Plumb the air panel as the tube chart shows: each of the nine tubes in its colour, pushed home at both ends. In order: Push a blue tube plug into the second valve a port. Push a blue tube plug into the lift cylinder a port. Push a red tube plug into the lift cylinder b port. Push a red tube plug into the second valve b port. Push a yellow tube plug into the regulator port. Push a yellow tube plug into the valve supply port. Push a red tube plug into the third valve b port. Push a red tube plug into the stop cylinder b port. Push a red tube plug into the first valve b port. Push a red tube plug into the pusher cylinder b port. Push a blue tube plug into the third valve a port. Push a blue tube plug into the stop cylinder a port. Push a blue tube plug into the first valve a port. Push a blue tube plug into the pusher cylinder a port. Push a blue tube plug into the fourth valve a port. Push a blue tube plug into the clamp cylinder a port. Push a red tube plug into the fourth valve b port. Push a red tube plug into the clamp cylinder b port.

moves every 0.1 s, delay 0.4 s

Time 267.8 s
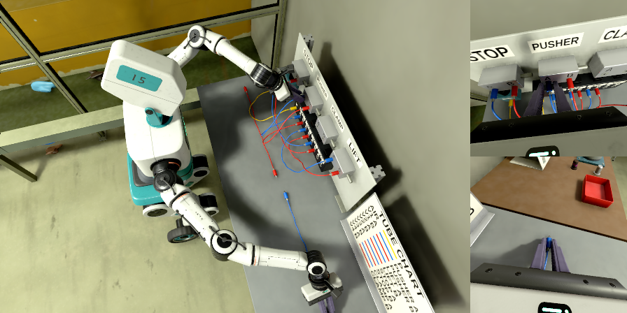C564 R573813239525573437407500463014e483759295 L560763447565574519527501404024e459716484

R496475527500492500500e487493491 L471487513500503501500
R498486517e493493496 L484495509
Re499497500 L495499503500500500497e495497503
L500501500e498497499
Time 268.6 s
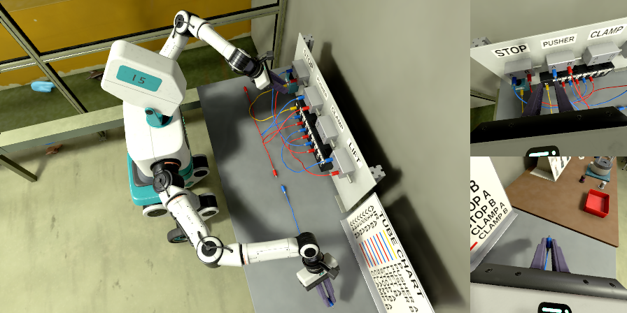C564 R571794252534573441413500450014e474754289 L542750449566573515522501402029e447708494

R499493510500497500500 L491498505
R497485521500493501500 L481497513500501500505
R495476532500490501500 L472499524500503500500
R495472539501488500500 L467504532500504500504
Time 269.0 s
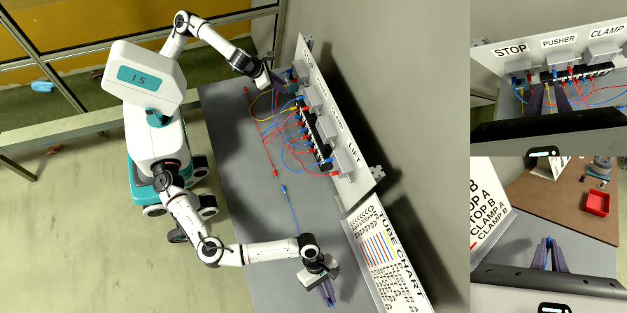C564 R570794252534573441413500451014e474754289 L542750449566574515522501402026e447708494

R495471543500487500500 L466507536500503500500
R494471544500487500500 L466508537500503501500
R494471544500487501500 L466509538500503501500e465515539
R495470544501487501500 L467509537500503501503
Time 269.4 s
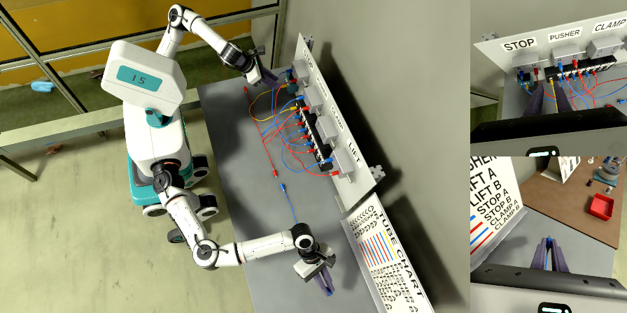C564 R569786263540573445420499441014e471754287 L532750456567573513519501402028e441707502

R495469544501486500500 L469508535500502501500
R494470543500486500500 L473507531500502501500
R494472544500487501500e503486505 L480505522
R495475547500487501500e505484507 L487503514
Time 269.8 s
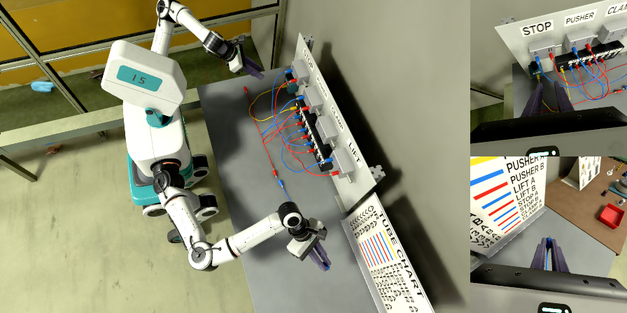C564 R566771284552573455435499424014e469751286 L515754474568573509513500401030e422715525

R496479549500486500500e506486508 L494501506
R497484551501486500500
R497490552501486501500 L500500500
R497495553500486500500
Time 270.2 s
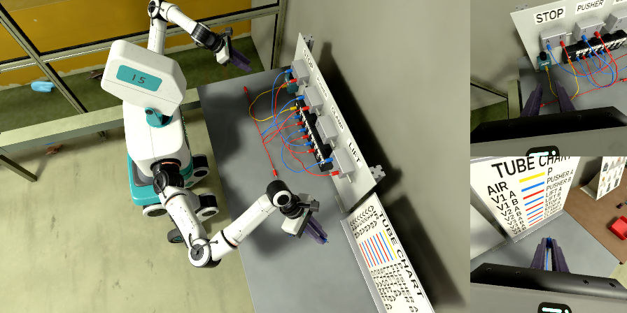C564 R563759304560573467452499412014e470746288 L505756484568573508511500401033e412724534

R499499553500486500500 L500500501500501500500
R500502553500486500500 L500500500
R500503554501486500500e510490512 L501500500500500500500
R500503553501487500500
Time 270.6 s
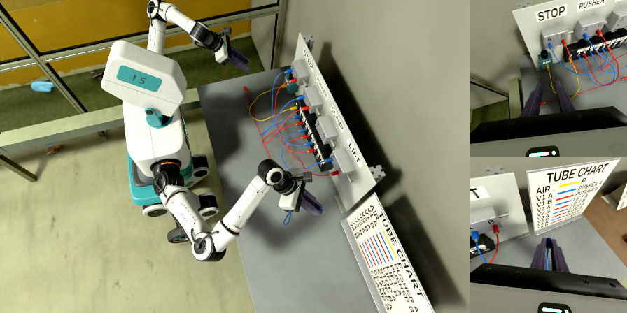C564 R561754327565573480472499404014e474741292 L505756485567574508511500401033e411724534

R499502553500487500500
R499503553500486500500
R500503553501486500500
R500505552501487500500e513493518
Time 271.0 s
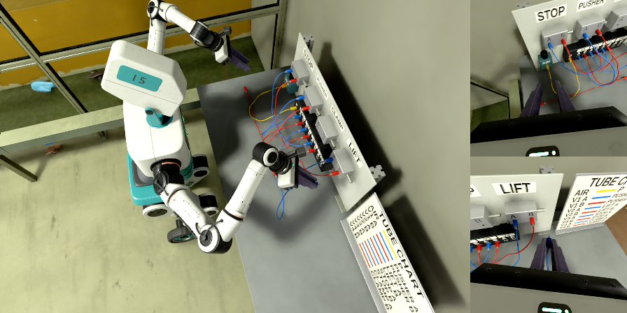C564 R561754348568573493490499400014e477738296 L505756485567574507511500401033e411724534

R502511546500488500500
R503517539500490500500
R505524527501493500500
R507529515
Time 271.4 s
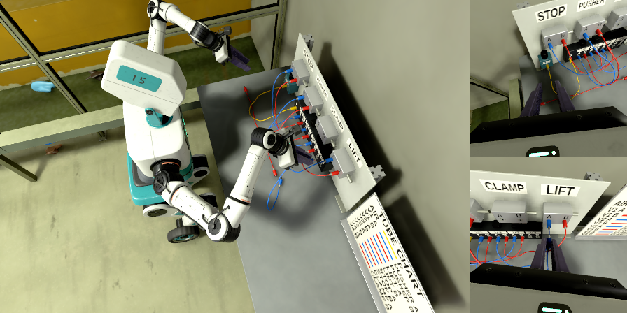C564 R561756374567574508513499401014e485734306 L505756485567574508511501401033e411724534

R508531507500499500500
R508530503
R507529502
R507530501e502508498
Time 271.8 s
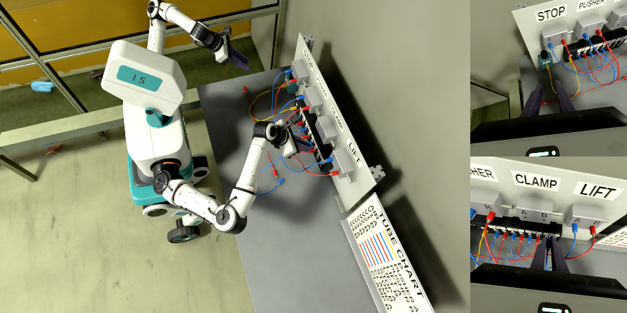C564 R563766387566574515523499403014e490737311 L505756485567574508511501401033e411724534

R508531501
R507530502
R507530502
R507527502
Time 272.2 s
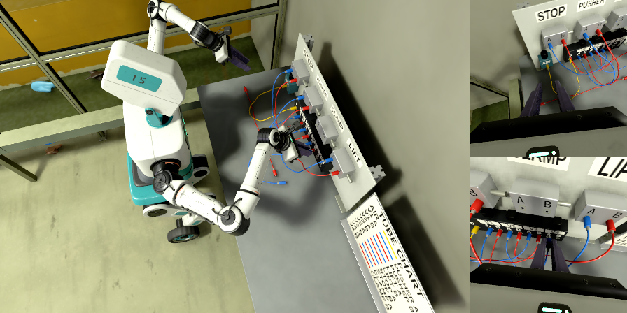C564 R565778388566574515524499403014e492741311 L505756485567574508511500401033e411724534

R505520501
R502513500
R501506500
hold
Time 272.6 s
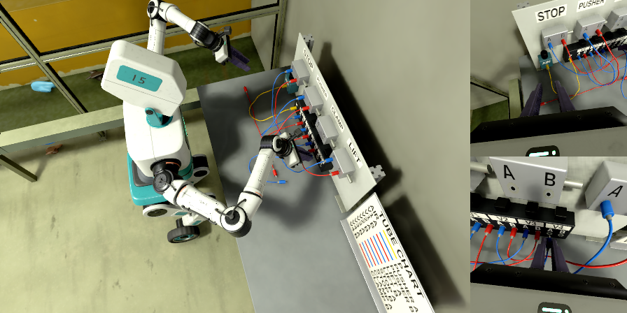C564 R569792389566574515524499403014e493745311 L505756485567574508511500401033e411724534

hold
hold
hold
hold
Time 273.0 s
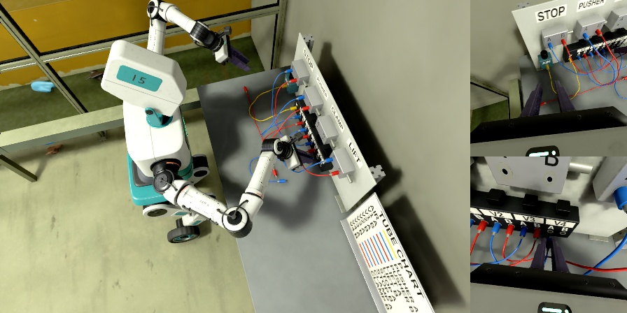C564 R570797389566574515524499403014e494748311 L505756485567574508511500401033e411724534

hold
hold
R504499501500499500500
R509498501
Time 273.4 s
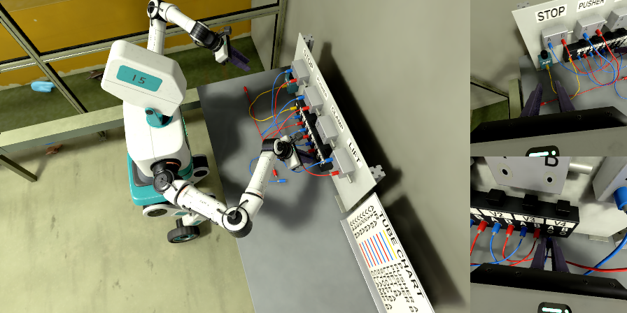C564 R570796389566574515524499403014e494748311 L505756485567574508511500401033e411724534

R511499502
R511500502
R511499503
R512499503
